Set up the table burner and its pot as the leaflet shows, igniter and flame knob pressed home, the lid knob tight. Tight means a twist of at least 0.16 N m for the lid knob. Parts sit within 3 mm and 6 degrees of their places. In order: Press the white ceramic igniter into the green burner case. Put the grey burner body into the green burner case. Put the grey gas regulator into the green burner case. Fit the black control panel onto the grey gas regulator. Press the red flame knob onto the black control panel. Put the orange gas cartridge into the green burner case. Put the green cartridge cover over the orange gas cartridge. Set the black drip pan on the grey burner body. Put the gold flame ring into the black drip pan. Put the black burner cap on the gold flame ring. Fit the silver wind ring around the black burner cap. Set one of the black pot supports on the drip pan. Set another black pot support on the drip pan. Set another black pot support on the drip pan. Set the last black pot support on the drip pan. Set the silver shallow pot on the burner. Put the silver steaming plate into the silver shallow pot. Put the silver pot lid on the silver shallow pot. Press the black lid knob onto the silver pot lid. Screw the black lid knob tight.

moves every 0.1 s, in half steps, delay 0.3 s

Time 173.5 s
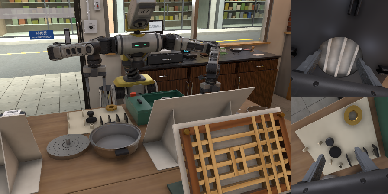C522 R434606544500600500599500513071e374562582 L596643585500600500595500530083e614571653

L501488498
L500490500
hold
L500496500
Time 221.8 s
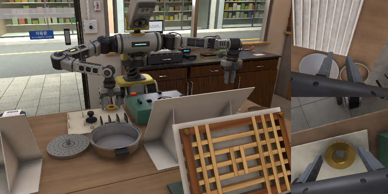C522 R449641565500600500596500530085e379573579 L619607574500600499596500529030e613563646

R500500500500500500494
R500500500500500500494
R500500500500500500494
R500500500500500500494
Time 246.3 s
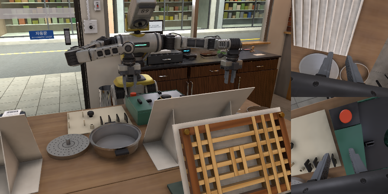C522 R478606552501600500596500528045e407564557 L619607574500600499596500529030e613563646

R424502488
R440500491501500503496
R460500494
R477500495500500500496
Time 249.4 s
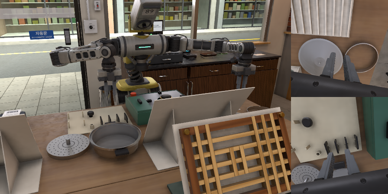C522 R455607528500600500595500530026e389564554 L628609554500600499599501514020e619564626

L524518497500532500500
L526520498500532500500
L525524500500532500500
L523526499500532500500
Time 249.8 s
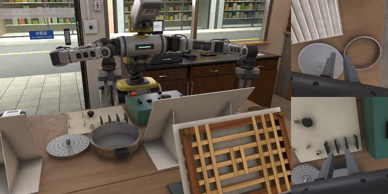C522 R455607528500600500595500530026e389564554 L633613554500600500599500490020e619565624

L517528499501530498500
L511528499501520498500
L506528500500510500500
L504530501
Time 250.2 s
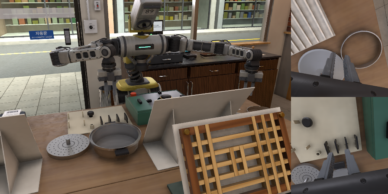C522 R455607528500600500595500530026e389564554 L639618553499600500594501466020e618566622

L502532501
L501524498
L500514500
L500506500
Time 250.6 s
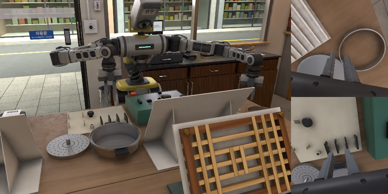C522 R455607528500600500595500530026e389564554 L641625553500600500589501454020e618569622

hold
hold
L500502500
L500508500
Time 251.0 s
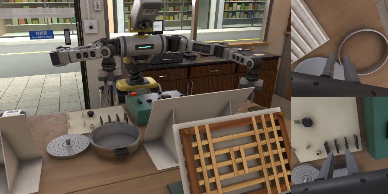C522 R455607528500600500595500530026e389564554 L641629553500600500589500454020e618570621

L499512502
L499512502
L499512502498502499500
L500512500
L500512500500500500500
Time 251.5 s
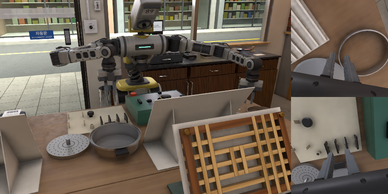C522 R455607528500600500595500530026e389564554 L641630553500600500589500454020e618570621

L500512500
L500512500e501496498
L500512500
L502510501
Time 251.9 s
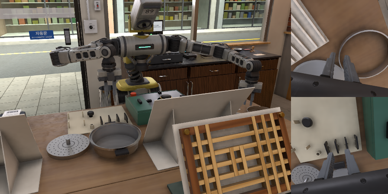C522 R455607528500600500595500530026e389564554 L641633554500600500588500453020e618571622

L500512500
L500512500
L500512500
L500512500
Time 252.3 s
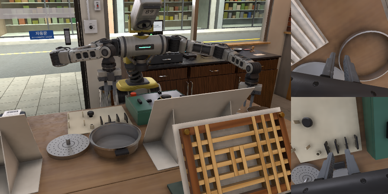C522 R455607528500600500595500530026e389564553 L641635554500600500588500453020e618571621

L500510500
L500510500
L500512500
L500512500
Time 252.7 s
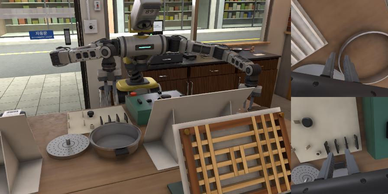C522 R455607528500600500595500530026e389564553 L641638554500600500588500453020e617572621

L500512500
L501512498
L501510498
L503510499
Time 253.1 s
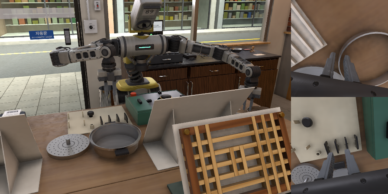C522 R455607528500600500595500530026e389564553 L641641554500600500588500453020e617573621

hold
hold
hold
L498500499500500500492
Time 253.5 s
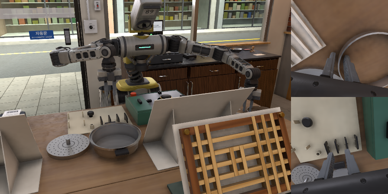C522 R455607528500600500595500530026e389564553 L641643553500600500588500453020e617574620

hold
L500500500500500500495
hold
L500500500500500500497
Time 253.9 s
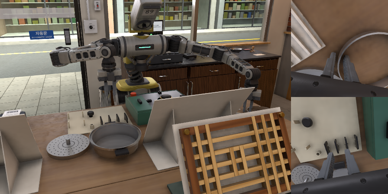C522 R455607528500600500595500530026e389564553 L641643553500600500588500453019e617574620

hold
L500500500
hold
hold
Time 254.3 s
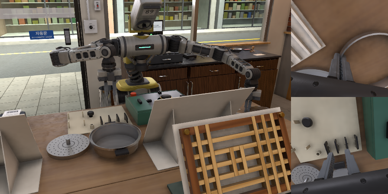C522 R455607528500600500595500530026e389564553 L641643553500600500588500453003e617574620

L499486502
L497468503
L494446506
L491430508
L490418505
L491412503
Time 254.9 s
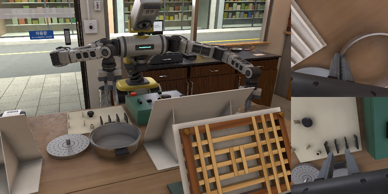C522 R455607528500600500595500530026e389564553 L641642554500600500588500453003e617573621

L484420503
L473436506
L454456506e505482518
L434474508
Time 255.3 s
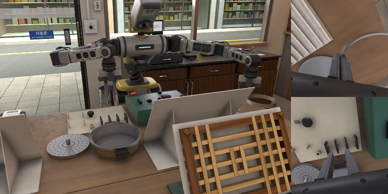C522 R455607528500600500595500530026e389564553 L639623555500600500588500453003e619568624

L419490510
L412502512
L410508511
L411506509
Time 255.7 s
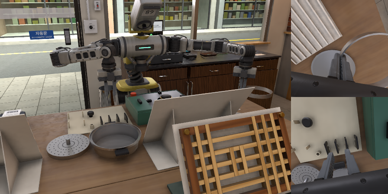C522 R455607528500600500595500530026e389564553 L629613556500600500589500453003e620564628

L413500510
L412498512
L412496514
L410496511e496496480
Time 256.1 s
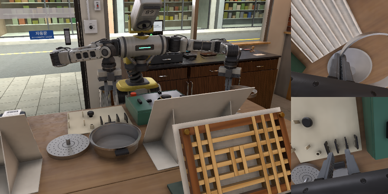C522 R455607528500600500595500530026e389564553 L610614559500600500589500454003e620565630

L413500510
L415504510
L415506510
L415500509
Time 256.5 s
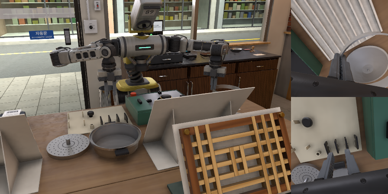C522 R455606528500600500595500530026e389564553 L590613562500600500589500454003e620565627

L415498509
L415496510
L413498508e475500440
L413500504
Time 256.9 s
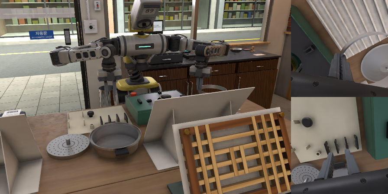C522 R455607528500600500595500530026e389563554 L572614564500600500589500454003e617567619

L412498505
L413496510
L413496510
L411498509
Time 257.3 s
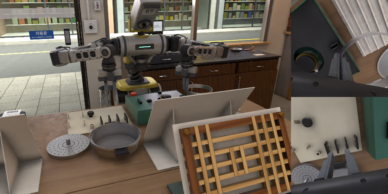C522 R455607528500600500595500530026e389564554 L553613565500600500589500454003e612568606

L411500509
L410500511
L410506513
L416514513e430502450
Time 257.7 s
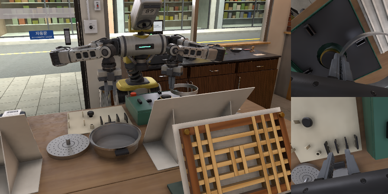C522 R455607528500600500595500530026e389564554 L533613568500600500589500454003e601569590

L444526510
L476532503
L494530500
L499522502
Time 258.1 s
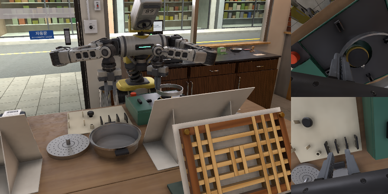C522 R455607528500600500595500530026e389564553 L514614570500600500589500454003e585570578

L502512501
hold
hold
hold
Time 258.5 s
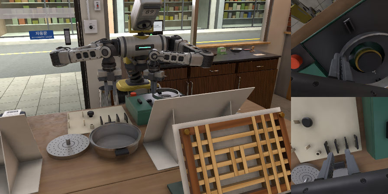C522 R455607528500600500595500530026e389564553 L511621571500600500589500453003e582573577

hold
L503502499
L503504497
L504506495499500497500
L504506495
L503506497
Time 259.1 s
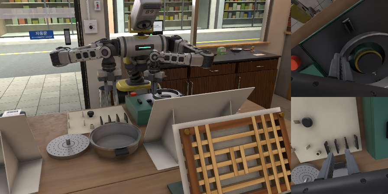C522 R455607528500600500595500530026e389564553 L511621571500600500588500453003e583573577

L505506497
L503506499
L500506500
L500506500
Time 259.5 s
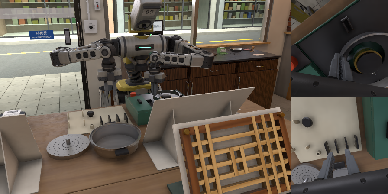C522 R455607528500600500595500530026e389564553 L512623570501600499588499453003e583574577

L501504498
L501504498
L500506500
L500506500
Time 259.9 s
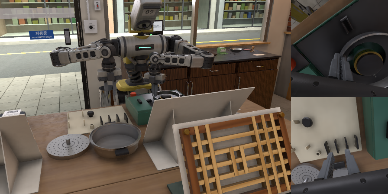C522 R455607528500600500595500530026e389564553 L512624570501600500588499453003e583575577

L500504500
L502504501
L502506501
L500506500
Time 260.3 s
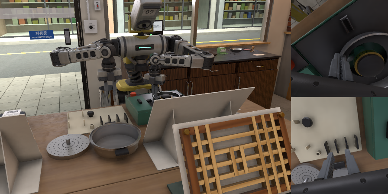C522 R455607528500600500595500530026e389564553 L512626569501600499588499453003e583575578

L500500500
hold
hold
hold
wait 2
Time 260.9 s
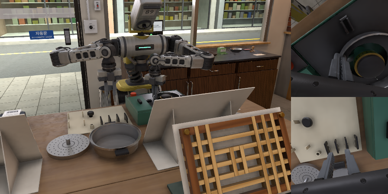C522 R455607528500600500595500530026e389564553 L512626569501600499588499453003e583576578

L497500501
hold
L497500501
L497502501
L497502501
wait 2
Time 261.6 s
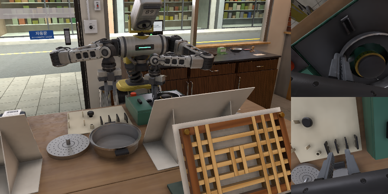C522 R455607528500600500595500530026e389564553 L512626570501600499588499453003e583576578

L500502500502500501514
L500502500502500501512
L500502500500500500500
hold
hold
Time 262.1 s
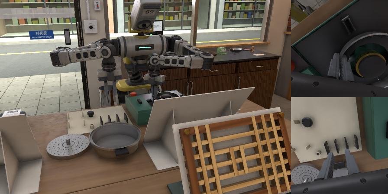C522 R455607528500600500595500530026e389564553 L512626570501600500588499453017e583576577

hold
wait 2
R506502500500500500496 L500488500
R511504497 L500472500
R518508495500500500496 L500456500
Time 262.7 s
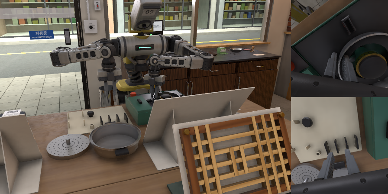C522 R455607528500600500595500530026e389564553 L511627570501600500588499453015e583576578

R525512495 L500444500
R529512495 L508440501
R532512493 L517442499502498501500e520452504
R532512493 L533454496502492501500e535446515
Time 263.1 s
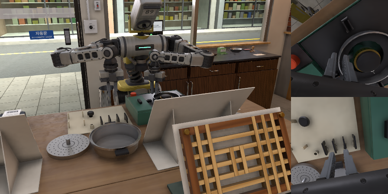C522 R458608527500600500595500530021e391565552 L512619570501600500588499453015e583573577

R532512491 L544468493500486500500
R534514492 L561482492500484500500
R532516493 L573492490500482500509
R527518496 L576494491500480500500
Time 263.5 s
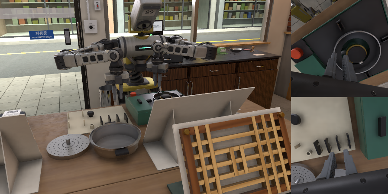C522 R465611526500600500595500530021e396566547 L517608569500600500590500457015e586564578

R522520497 L576492493500482500500
R516524497 L576494491500482500500
R511526497 L578498487500480500500
R504528499 L577498489501480498500
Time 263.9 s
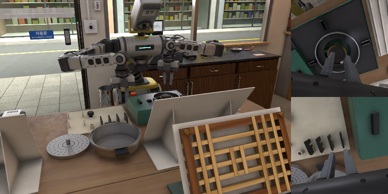C522 R471614524500600500595500530021e402568544 L532606567500600500595500470024e599562588

R503530499 L575496490501482498500
R500526500 L575496490500482500500e531492554
R500522500 L573496488500480500500
R500516500 L573496490500480500500
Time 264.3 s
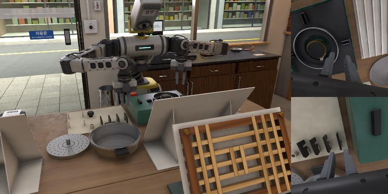C522 R473619524500600500595500530021e404571543 L547605565500600500598500482024e609563600

R500512500 L574498492501482498500
L576500493501482498500
R498502499 L574500492500480500500
L575498490500480500500
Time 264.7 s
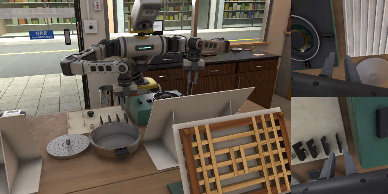C522 R473624524500600500595500530021e404573543 L563604563499600500600501497024e615562612

L575494490501482498500
L576492491501482498500
L576492491498482499500
L568494492498484499500e506492521
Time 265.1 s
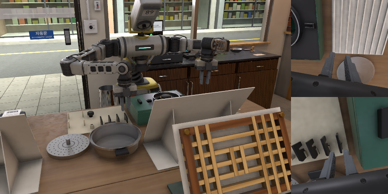C522 R473625524500600500595500530021e404573543 L582604561499600501599501513024e618562621

L555498492500486500500
L540498494501490498500
L527500496501494498500
hold
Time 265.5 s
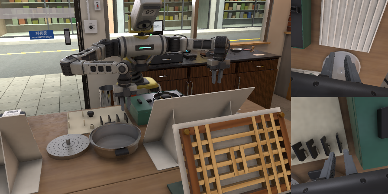C522 R473625524500600500595500530021e404573543 L596602559499600500597501524024e620562626

hold
L500500500
hold
R500502500
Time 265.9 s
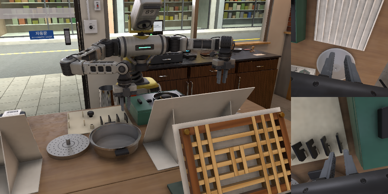C522 R473625524500600500595500530021e404573543 L602602559500600501596500529024e620561627

R502506501
R501510503
R501512503
R499512502
R500510500
R500510500
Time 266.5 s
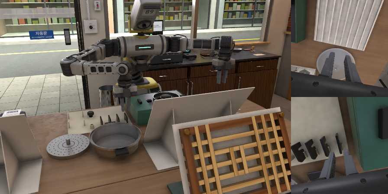C522 R473626524500600500595500530021e404573543 L602602559500600501596500529024e620561627

R500512500
R500512500
R502510501
R502510501
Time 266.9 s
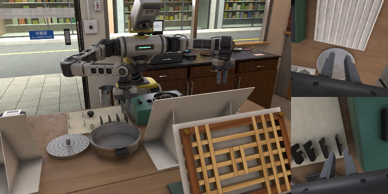C522 R473629524500600500595500530021e404574543 L602602559500600501596500529024e620561627

R500512500
R500512500
R500510500
R500510500
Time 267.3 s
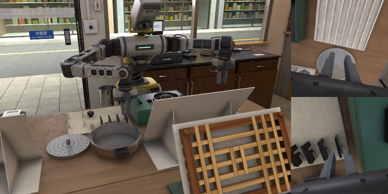C522 R474631524500600500595500530021e404575544 L602602559500600501596500529024e620561627

R499510502
R499510502
R500510500
R500512500
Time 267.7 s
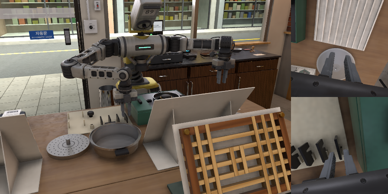C522 R474633524500600500595500530021e404576544 L602602559500600501596500529024e620561627

R500512500
hold
hold
R500500500
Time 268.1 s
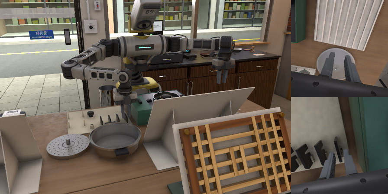C522 R474636524500600500595500530021e404577544 L602602559500600501596500529024e620561627

hold
R500500500500500500494
hold
R500500500500500500495
hold
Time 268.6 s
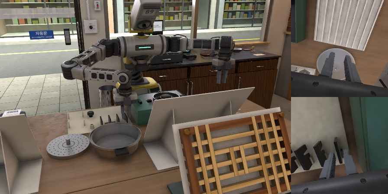C522 R473637524500600500595500530021e404578544 L602602559500600501596500529024e620561627

R500500500500500500497
hold
hold
hold
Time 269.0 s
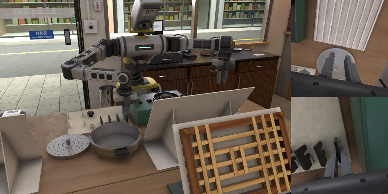C522 R473637524500600500595500530009e404578544 L602602559500600501596500529024e620561627

R500488500500500500497
R500474500500500500504
R499456497
R499442497
R500430500
